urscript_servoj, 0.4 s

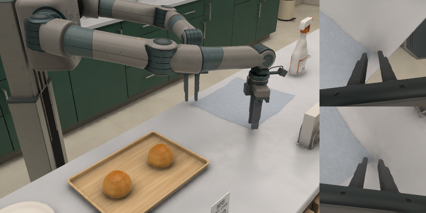R joints 83 22 -89 39 -93 84 -165, 811 -309 32, 0 0 -100, 3 -100 0, 28. L joints 79 2 -87 81 -102 91 -10, 599 -99 33, 0 1 -100, -100 -3 0, 28. Torso joints 739. Camera 495 -1360 703, -2 87 -49, 100 1 -4
servoj([1.4565, 0.3925, -1.5504, 0.6879, -1.6260, 1.4734, -2.8725]) # right
rq_move(199) # right
servoj([1.3782, 0.0386, -1.5110, 1.4083, -1.7740, 1.5938, -0.1812]) # left
rq_move(199) # left
set_torso([0.739])

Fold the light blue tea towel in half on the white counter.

servoj([1.4411, 0.3827, -1.5515, 0.6660, -1.6283, 1.4574, -2.8841]) # right
servoj([1.3624, 0.0408, -1.5189, 1.4023, -1.7886, 1.5735, -0.1878]) # left
